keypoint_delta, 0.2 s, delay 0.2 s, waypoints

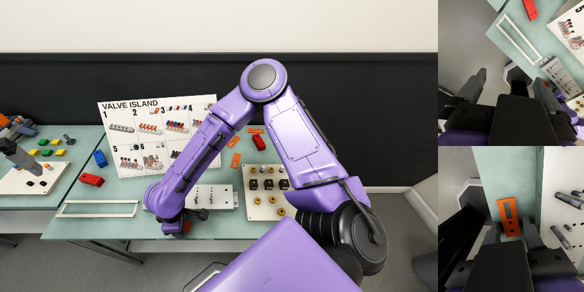R -128 589 171, 0 100 0, -5 0 100, 46. L -447 311 178, 0 100 0, 83 0 56, 94. Base. Head -34 49. Camera 606, 0 75 66, 100 0 0

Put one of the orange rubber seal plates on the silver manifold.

R501503501497501500499501500 B500500500 E501500
